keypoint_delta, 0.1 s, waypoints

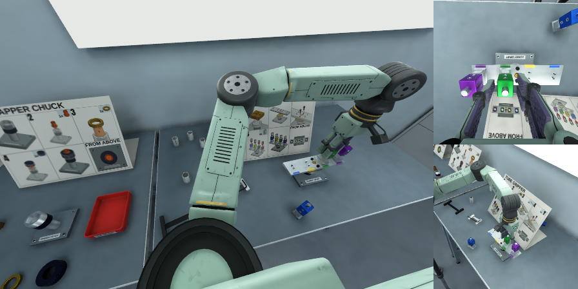R 408 397 332, 0 100 0, -97 0 -23, 44. Base. Head -12 48. Camera 540, 0 74 67, 100 0 0

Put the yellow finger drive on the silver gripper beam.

R493470498500500500500500500 E496498
